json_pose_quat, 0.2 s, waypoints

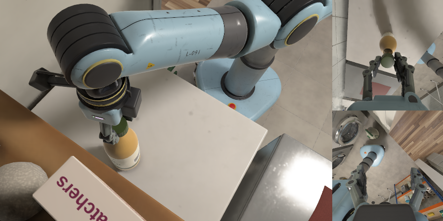R 281 -331 402, 0 0 -100, 0 -100 0, 104. L 641 447 253, 0 1 -100, -43 -90 -1, 35. Camera 608 619 711, -12 -38 -92, -98 20 5
{"right": {"position": [0.281, -0.331, 0.402], "rotation": [0.001, -1.000, -0.001, 0.001], "gripper": 0.104}, "left": {"position": [0.641, 0.447, 0.253], "rotation": [0.007, -0.976, 0.218, 0.003], "gripper": 0.035}}

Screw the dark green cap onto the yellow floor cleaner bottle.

{"left": {"position": [0.642, 0.446, 0.251], "gripper": 0.000}}
